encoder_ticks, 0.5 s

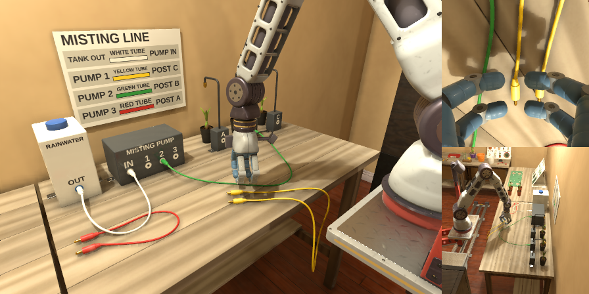R joints -22 31 127 17 26 -143, 665 185 42, -10 10 -99, -86 49 14, 19, tips 19 -18 131, 18 17 130, -18 17 130, -18 -17 130. Torso joints 380. Base. Camera 205 622 443, 72 -56 -42, -62 -78 -2
1797,2397,3496,2236,2348,421,19,19,-18,131,18,17,130,-18,17,130,-18,-17,130,380,0,0,2048

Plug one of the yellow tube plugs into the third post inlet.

1796,2417,3494,2249,2333,410,21,19,-18,131,18,18,130,-18,18,131,-18,-18,131,380,0,0,2048
